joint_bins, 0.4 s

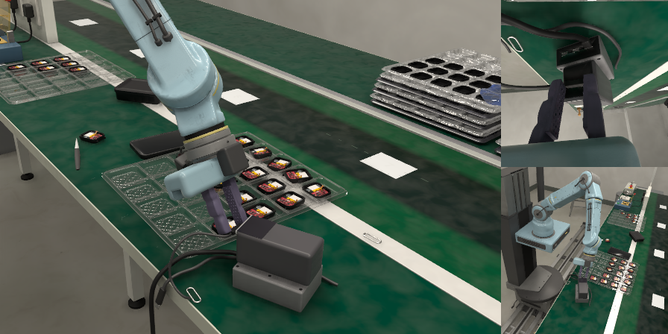R joints -1 46 -39 112 8 14 39, 499 -312 76, 7 -49 -87, 98 20 -3, 22. Torso joints 455. Camera 120 -815 484, 55 69 -47, 79 -62 2

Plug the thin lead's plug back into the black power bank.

129 129 129 127 128 128 128 43 128
